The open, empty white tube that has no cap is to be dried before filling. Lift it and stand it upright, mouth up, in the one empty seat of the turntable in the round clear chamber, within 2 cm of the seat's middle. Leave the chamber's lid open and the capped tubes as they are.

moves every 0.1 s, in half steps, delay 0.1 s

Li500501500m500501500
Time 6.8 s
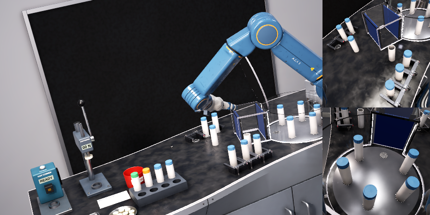C517 R662653729413545481477495597115t500428616i515570617m485570617e729573690 L529627639533548581590510458114t500572616i515429617m485429617e573555583

L507512508497496501500t500495500i500506500m500506500
L517530523495490502500t500488500i500512500m500512500
L528546540491482500500t500488500i500512500m500512500
L536558556489476499500t500489499i500511499m500511499
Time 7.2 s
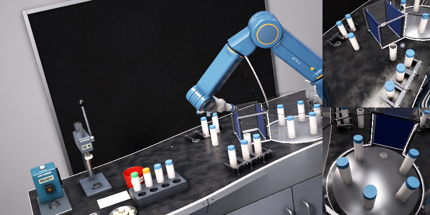C517 R661653729413545481477495597115t500428616i515570617m485570617e729573690 L531632643528551582592509463105t500565617i515437618m485437618e573554584

L542564561488476501500t500490499i500511499m500511499
L545564563487476500500t500489500i500511500m500511500
L547560564486476497500t500488500i500512500m500512500
L549558565486478497500t500488500i500512500m500512500
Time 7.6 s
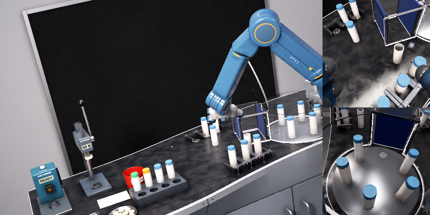C517 R662653729413545481477495597115t500428616i515570617m485570617e729573690 L541646657514558580598505480081t500553616i515450617m485450617e574554587

L552558564483480498500t500488500i500512500m500512500
L554558561480482498500t500488500i500511500m500511500
L555558555476486498500t500497500i500503500m500503500
L555556550469488499500t500489497i500509498m500509498
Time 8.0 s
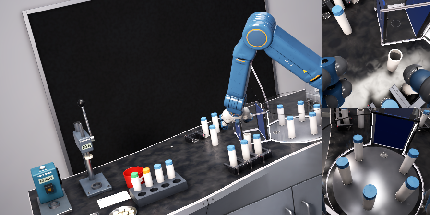C517 R662653729413545481477495597115t500428616i515570617m485570617e729573690 L552659671504568573600501494055t500540616i515462617m485462617e571556594

L545546538470492500500t500497500i500503500m500503500
L536534522477496501500t500493498i500506499m500506499
R501498498 L519520510486498501500t500501501i500500501m500500501
L508506502493500501500
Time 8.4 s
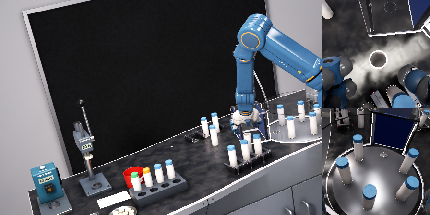C517 R662653729413545481477495597115t500428616i515570617m485570617e729573690 L562669679501582557600500499045t500534615i515467617m485467617e570559607

Lt500502501
hold
hold
L500510504
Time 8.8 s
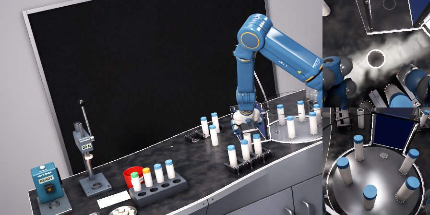C517 R662653729413545481477495597115t500428616i515570617m485570617e729573690 L562669679501583556600500499047t500536616i515466618m485466618e570559607

L499524511
L500536516
L502542517500502500500
L502542517
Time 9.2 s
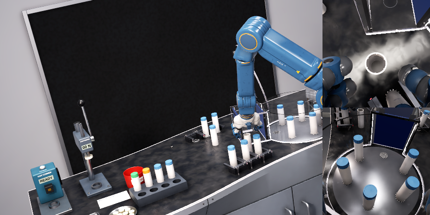C517 R662653729413545481477495597115t500428616i515570617m485570617e729573690 L562677682501582557600500498048t500536616i515466618m485466618e569563616

L501538514
L501530512
L501520507
L500510504
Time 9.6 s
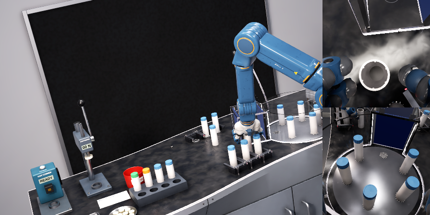C517 R662653729413545481477495597115t500428616i515570617m485570617e729573690 L562684685501582557600500497048t500536616i515466618m485466618e569568623

hold
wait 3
Lt500497500i500504500m500504500
Lt500495500i500506500m500506500
hold
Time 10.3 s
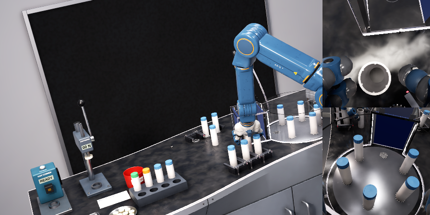C517 R662653729413545481477495597115t500428616i515570617m485570617e729573690 L562684685501582557600500498047t500536616i515466618m485466618e569568624

Lt500495500i500506500m500506500
Lt500495500i500506500m500506500
Lt500495500i500506500m500506500
Lt500495500i500506500m500506500
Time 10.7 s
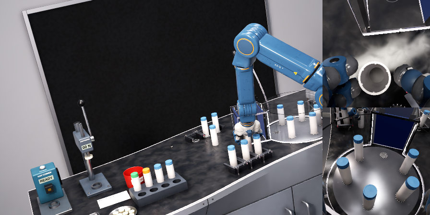C517 R662653729413545481477495597115t500428616i515570617m485570617e729573690 L562684685501582557600500498033t500529616i515473618m485473618e569568624

Lt500495500i500506500m500506500
Lt500495500i500506500m500506500
Lt500495500i500506499m500506499
Lt500499500i500502499m500502499
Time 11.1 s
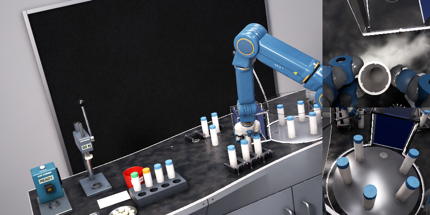C517 R662653729413545481477495597115t500428616i515570617m485570617e729573690 L562684685501582557600500498024t500525616i515478618m485478618e569568624

Lt500498498i500503498m500503498
Lt500498498
Li499502499m500502499
hold
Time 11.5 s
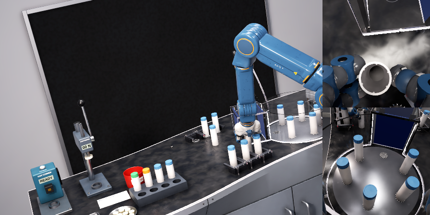C517 R662653729413545481477495597115t500428616i515570617m485570617e729573690 L562684685501583556600500498022t500524616i516480617m485480617e569568624

L500496500
L500480500
L501460498500498500500
L501434498502494501500e512460452
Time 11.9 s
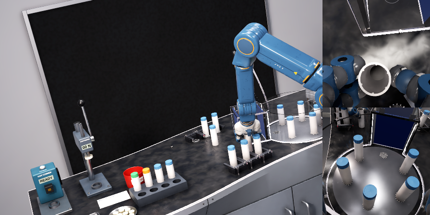C517 R662653729413545481477495597115t500428616i515570617m485570617e729573690 L562681685501583556600500498022t500524615i516479618m484480617e570565621

L502416496500490500500e521450441
L503410495500486500500e533446443
L505418496500484500500
L504454497500488500500
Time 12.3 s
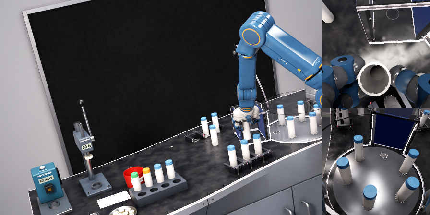C517 R662653729413545481477495597115t500428616i515570617m485570617e729573690 L562663684496582557600500507022t500524615i515479618m484480617e576554609

L501488498500496500500
hold
L499500502m502501499
hold
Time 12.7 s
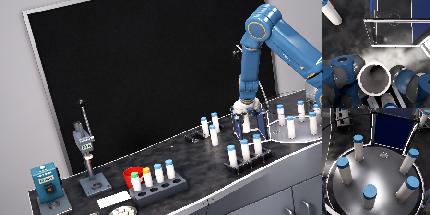C517 R661653729413545481477495597115t500428616i515570617m485570617e729573690 L562659684494582556599500510022t500524615i515479618m484480617e578553608

hold
L494478477500490500500
L486454454500480500500
L487434443500476500500
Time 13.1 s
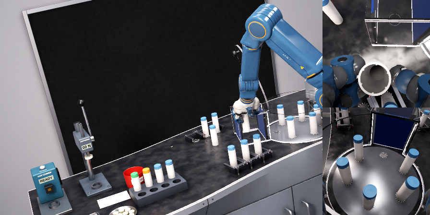C517 R661653729413545481477495597115t500428616i515570617m485570617e729573690 L561656681491582556599500516022t500524615i516479618m485479617e582549603

L492424439500470500500
L504418443500468500500
L519416451498468499500
L539418462496468500500e561482417
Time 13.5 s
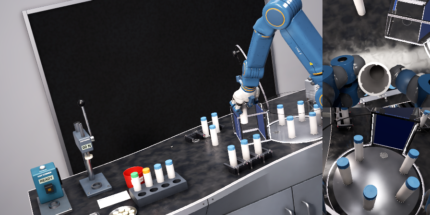C517 R662653729413545481477495597115t500428616i515570617m485570617e729573690 L561639668478582553593500538022t500524615i516479618m485479617e596541585

L557424470497468501500e551492423
L573434483498472499500
L582448495496474498500
L594464512498476499500
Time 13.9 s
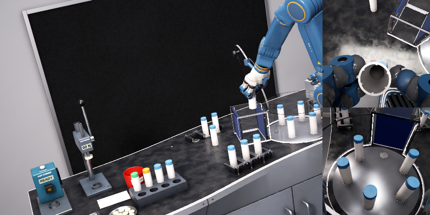C517 R662653729413545481477495597115t500428616i515570617m485570617e729573690 L573625663468583546583501556022t500524615i516479618m485479617e604540573

L598478525498478499500
L594496541498480499500i498502499m500501500
L585510553500482500500
L574524565500484500500
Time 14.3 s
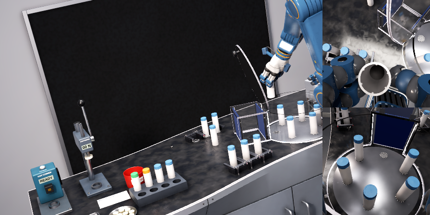C517 R662653729413545481477495597115t500428616i515570617m485570617e729573690 L596620669461584538571501571022t500524615i515479617m485479617e602539585

L562532574500484500500
L548542580500484500500
L538548582500486500500
L526554582501486498500
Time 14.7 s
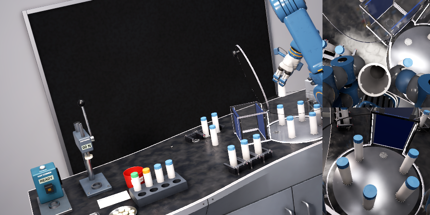C517 R662653729413545481477495597115t500428616i515570617m485570617e729573690 L607627684456584533562502578022t500524615i515479617m485479617e598542608

L518556580501484498500
L512560579498484499500
L511564576499484497500
L513568573499482497500
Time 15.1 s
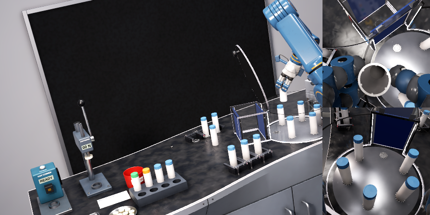C517 R662653729413545481477495597115t500428616i515570617m485570617e729573690 L612639703453584526552502585022t500524615i515479617m485479617e599553634

L513570568500482496500
L516564554498486495500
L516552538498488495500
L510528519
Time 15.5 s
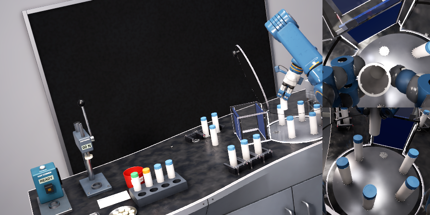C517 R662653729413545481477495597115t500428616i515570617m485570617e729573690 L615656719453587518539503592022t500524615i515479617m485479617e605570655

hold
L500498500502500501500
hold
L497502501
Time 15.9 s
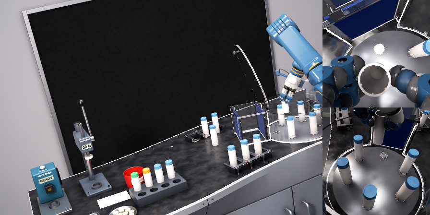C517 R662653729413545481477495597115t500428616i515570617m485570617e729573690 L616658720453587517538502593022t500524615i515479617m485479617e606571656

L486514506
L475530512500498500500
L468546517
L464554519
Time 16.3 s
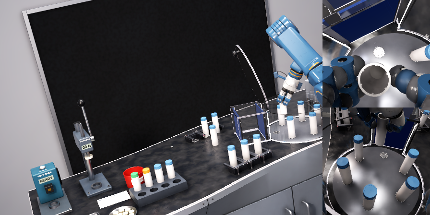C517 R662653729413545481477495597115t500428616i515570617m485570617e729573690 L612663722453587517537502593022t500524615i515479617m485479617e604575658

L465558518501498498500
L470560513
L480552507502500501500
L488540505
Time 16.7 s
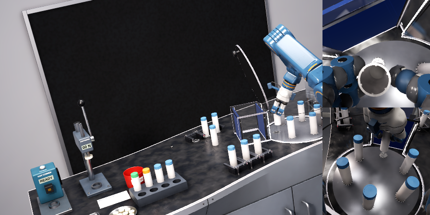C517 R662653729413545481477495597115t500428616i515570617m485570617e729573690 L605677726453587516536502593022t500524615i515479617m485479617e602584662

L496528503i500503499m500501500
L498520499
L498512499
L500506500
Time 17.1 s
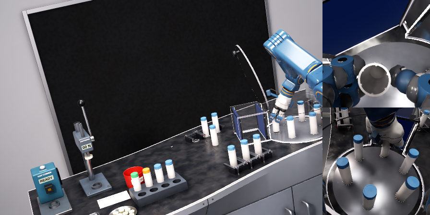C517 R662653729413545481477495597115t500428616i515570617m485570617e729573690 L604683726453587517536501593022t500524615i515479617m485479618e603587664

L500502500
hold
hold
hold
hold
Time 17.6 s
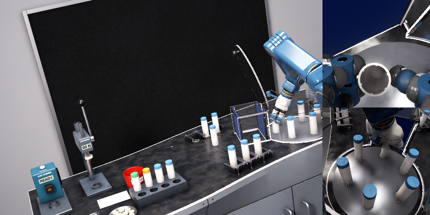C517 R662653729413545481477495597115t500428616i515570617m485570617e729573690 L604683727453587517536501593022t500524615i516479617m485479618e603587664

L501498498
hold
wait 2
Lt500499500i499501500
Lt500501500i500501500m500501500
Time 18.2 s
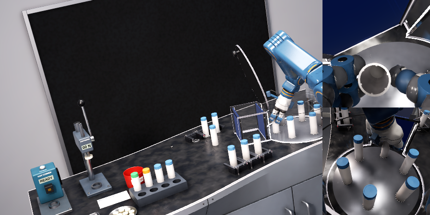C517 R662653729413545481477495597115t500428616i515570617m485570617e729573690 L604683726453587517536501593022t500524615i516479617m485479618e603587664

Li500499500m500499500
Lt500502500i500498500m500498500
Lt500502500i500497500m500497500
Lt500503500i500497500m500496500
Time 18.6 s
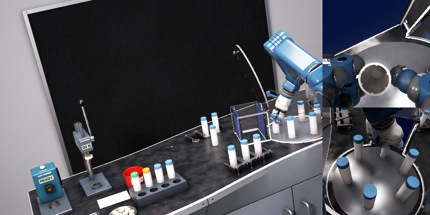C517 R662653729413545481477495597115t500428616i515570617m485570617e729573690 L604683726453587517536501593024t500526616i516478618m485479618e603587664

Lt500509500i500490500m500489500
Li500490500m500489500
hold
hold
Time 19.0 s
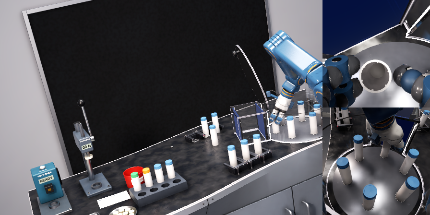C517 R662653729413545481477495597115t500428616i515570617m485570617e729573690 L604683726453587517536501593037t500532616i516472618m485472618e603587664

hold
hold
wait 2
L507482499
L514460499
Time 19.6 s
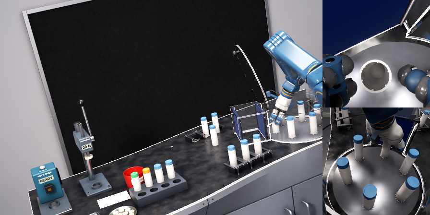C517 R662653729413545481477495597115t500428616i515570617m485570617e729573690 L604683726453587517536501593046t500535616i516467618m485466618e603587664

L523436499
L528416499499500502500
L526406498501500503500
L522406498501500503500
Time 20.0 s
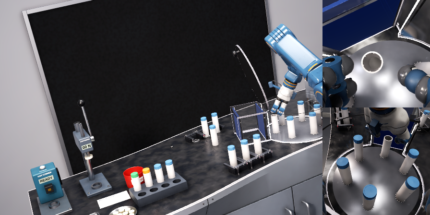C517 R662653729413545481477495597115t500428616i515570617m485570617e729573690 L609670726452586517536502593046t500535616i516467618m485466618e604579661

L519406499501500503500
L516408500501498503500
L512422499500498504500
L507442499500500504500
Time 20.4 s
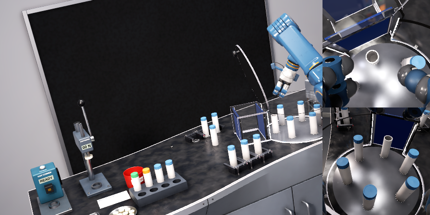C517 R662653729413545481477495597115t500428616i515570617m485570617e729573690 L613647726450585518535501594046t500535616i516467618m485466618e607568654

L504468500
hold
hold
hold
